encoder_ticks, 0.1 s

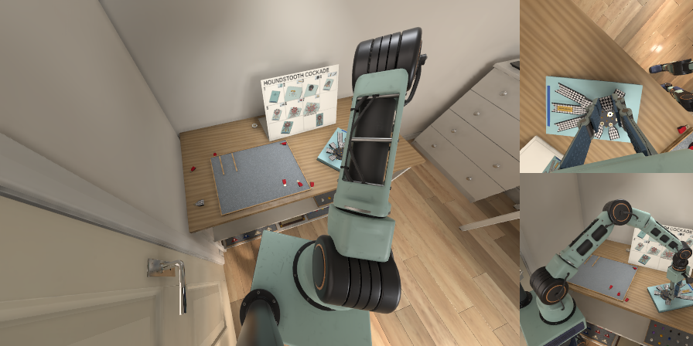R joints -4 55 -31 83 27 48 60, 588 -178 91, 0 -10 -100, -100 5 0, 25. Torso joints 430. Base. Camera -14 149 731, 50 11 -86, 22 -98 0
1997,2675,1698,2990,2350,2594,2736,25,430,0,0,2048

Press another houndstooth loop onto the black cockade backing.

2023,2709,1713,2955,2351,2579,2705,0,430,0,0,2048
